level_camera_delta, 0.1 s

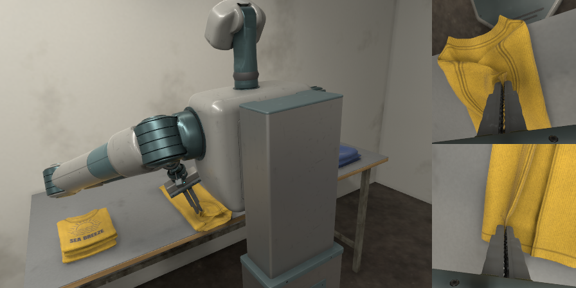R -204 638 1300, 30 94 17, -82 34 -45, 3. L -119 629 1004, 30 94 17, -88 34 -32, 3. Base. Camera 665, -3 34 94, 100 8 0

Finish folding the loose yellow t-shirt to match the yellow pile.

R504500503500500500498 L491499505500500500497 B500500500
